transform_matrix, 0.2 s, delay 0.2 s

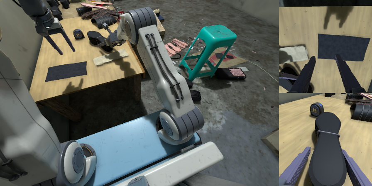R 999 -22 456, 76 42 -51, 48 -88 -1, 76. L 788 166 577, 12 1 -99, -8 100 0, 50. Camera 225 -24 899, 50 -19 -84, -34 -94 0
right matrix: 0.450 0.476 0.755 0.999 0.231 -0.879 0.416 -0.022 0.862 -0.013 -0.506 0.456; gripper: 0.076
left matrix: -0.989 -0.078 0.123 0.788 -0.077 0.997 0.010 0.166 -0.124 0.001 -0.992 0.577; gripper: 0.050

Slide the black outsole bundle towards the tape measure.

right matrix: 0.305 0.470 0.828 0.970 0.159 -0.883 0.442 -0.040 0.939 -0.003 -0.344 0.457
left matrix: -0.989 -0.077 0.125 0.788 -0.076 0.997 0.010 0.166 -0.126 0.001 -0.992 0.577
